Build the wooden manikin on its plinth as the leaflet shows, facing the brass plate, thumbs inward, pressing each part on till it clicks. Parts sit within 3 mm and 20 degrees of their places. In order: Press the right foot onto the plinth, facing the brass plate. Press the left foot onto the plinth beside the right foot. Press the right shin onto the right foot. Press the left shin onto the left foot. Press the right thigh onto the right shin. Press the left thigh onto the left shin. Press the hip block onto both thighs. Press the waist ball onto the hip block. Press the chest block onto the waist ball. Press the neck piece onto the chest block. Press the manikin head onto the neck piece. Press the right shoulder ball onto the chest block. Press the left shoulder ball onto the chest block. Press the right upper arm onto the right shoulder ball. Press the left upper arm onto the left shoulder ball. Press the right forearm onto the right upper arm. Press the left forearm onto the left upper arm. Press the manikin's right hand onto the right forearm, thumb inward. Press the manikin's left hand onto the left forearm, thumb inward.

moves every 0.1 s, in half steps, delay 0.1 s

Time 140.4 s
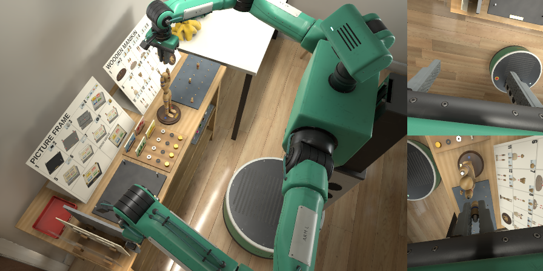C560 R471727466500600500409500542012e548690520 L470723305499600500536500593110e548676255

R489500443
R493522467
R500530487
R504520500
R504506501
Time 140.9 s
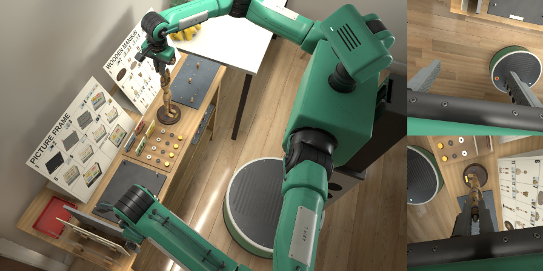C560 R469730455500600500409500542012e542690511 L470723305500600500536500593110e548676255

hold
hold
hold
R504502501
R504506500498500499500
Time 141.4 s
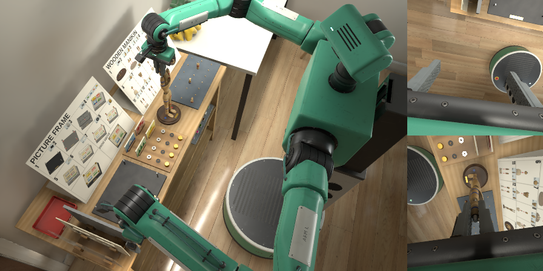C560 R468731455500600500409499542012e542691511 L470723305499600500536500593110e549677255

R504508500
R504506501
R504506501
R504508501
R504508501
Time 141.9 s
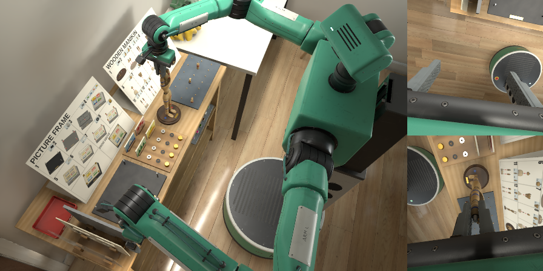C560 R469733454500600500409500542012e542692512 L470723305499600500536500593110e549677255

R504508501
R504508501
R504508501
R502508501
R501510503
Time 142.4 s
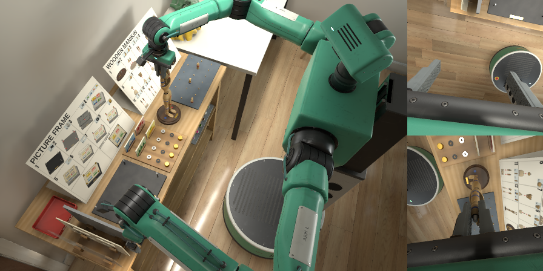C560 R469735454500600500409500542012e543693512 L470723305499600500536500593110e548676255

R501500503
hold
hold
hold
hold
R504500501
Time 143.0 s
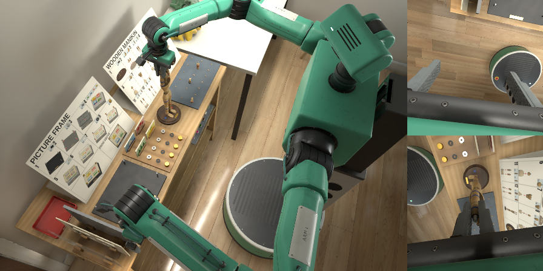C560 R469735454500600500409500542012e542693512 L470723305499600500536500593110e548677255

R504500501500500500514
R504500501500500500509
hold
R502480501
R502454501499500502506
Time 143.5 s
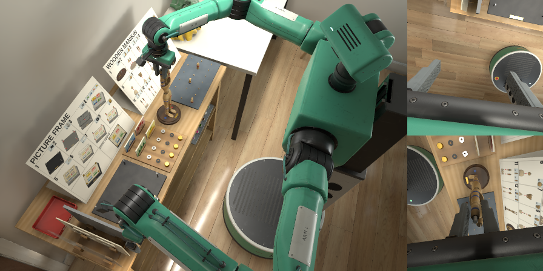C560 R469733455500600500409500542021e542692512 L470723305499600500536500593110e549677255

R507446511
R515454527
R526482550
R535516573
R539540583
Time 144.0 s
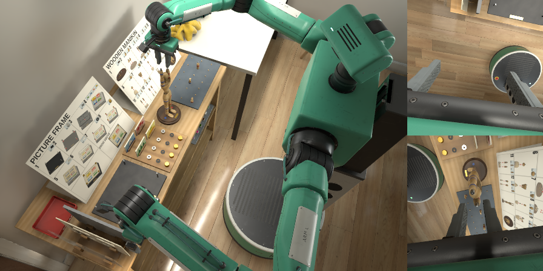C560 R472726462499600500409499542027e546688516 L470723305499600500536500593110e548676255

R541552584
R541560579
R540564577
R538566576
R538568576
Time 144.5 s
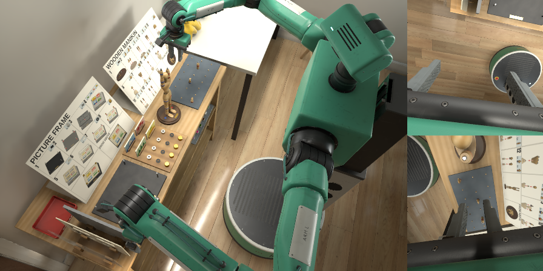C560 R483744487499600500409499542027e563699537 L470723305499600500536500593110e549677255

R538570574
R537570573
R535570573
R535570571
R536572569
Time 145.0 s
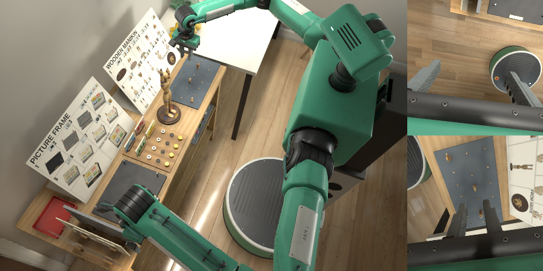C560 R493764507499600500409500542027e578709548 L470723305499600500536500593110e548677255

R535574571
R534574570
R532574568
R532576563
R530574558e529520509
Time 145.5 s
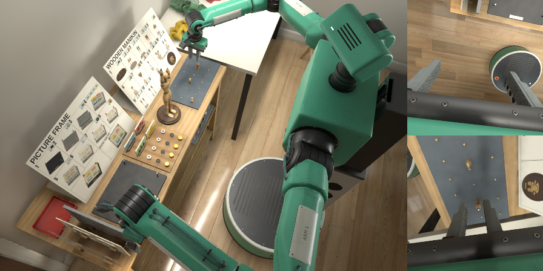C560 R501783525499600500409500542027e589715552 L470723305499600500536500593110e548677255

R523560547
R515544527
R510526514
R505510504
hold
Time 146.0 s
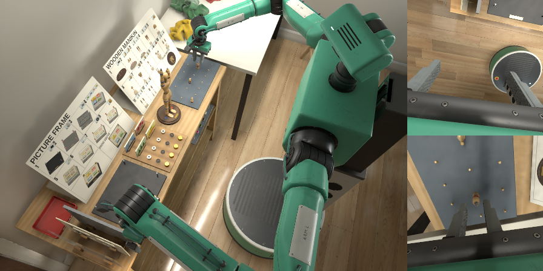C560 R505797533499600500409500542027e595720554 L470723305499600500536500593110e548677255

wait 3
R500498500
hold
R500496500
hold
R503498499
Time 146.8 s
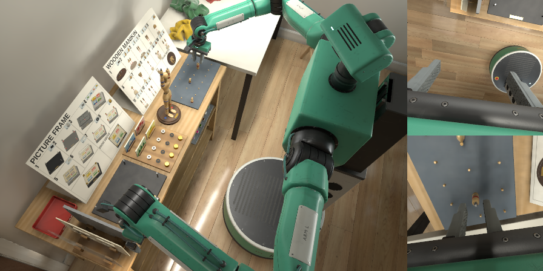C560 R505796533499600500409499542027e594720554 L470723305499600500536500593110e548677255

hold
R502504501
R501520503
R501536503
R504544501
R504542500500498500500
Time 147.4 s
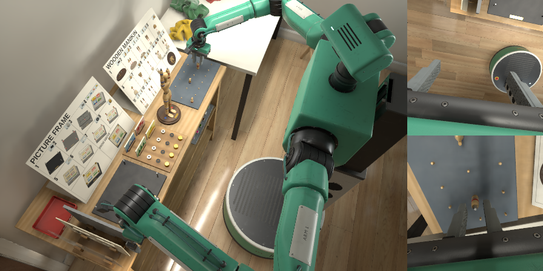C560 R504801533499600500409499542027e594722553 L470723305499600500536500593110e548677255

R502522501
R502508501500500500500
hold
hold
R502498501500500500473
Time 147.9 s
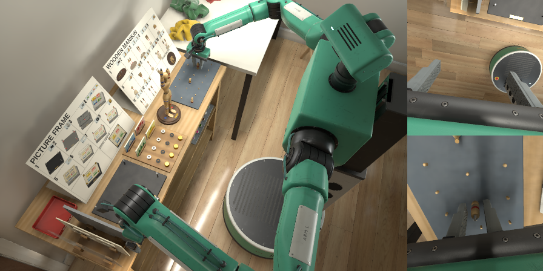C560 R505807533500600500409500541027e593724552 L470723305499600500536500593110e548677255

hold
hold
hold
hold
hold
R501474498
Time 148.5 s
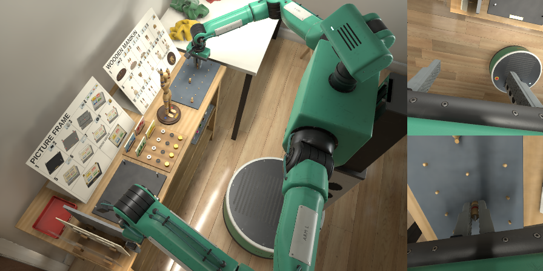C560 R505807533500600500409500541012e593724552 L470723305499600500536500593110e548677255

R498446493
R492422480
R487412467
R483410455e474464497
R479412447
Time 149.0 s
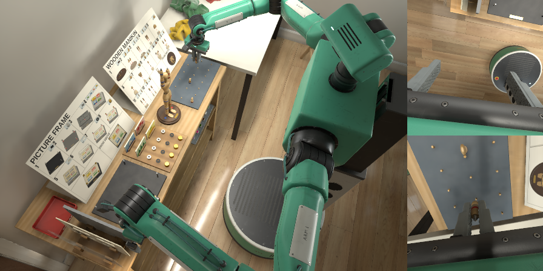C560 R502789528499600500409500541012e592719553 L470723305499600500536500593110e548677255

R474416443
R475420441
R473422436
R471422434
R473426434
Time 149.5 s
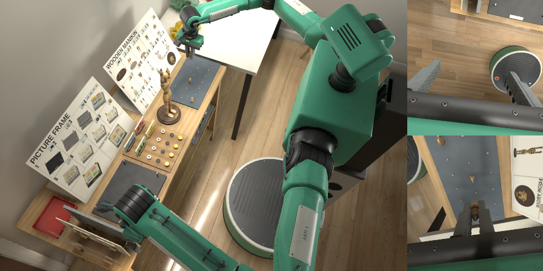C560 R494766511500600500409500541012e582710550 L470723305499600500536500593110e548677255

R471426434
R470430433
R469430429
R469432429
R470432427e444462451
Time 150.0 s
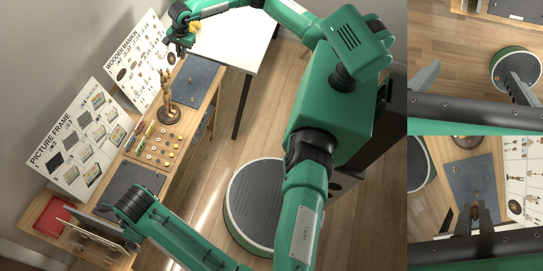C560 R484744489500600500409500541012e564701538 L470723305499600500536500593110e548677255

R468436426
R467440423
R469450429
R471462434
R481486454
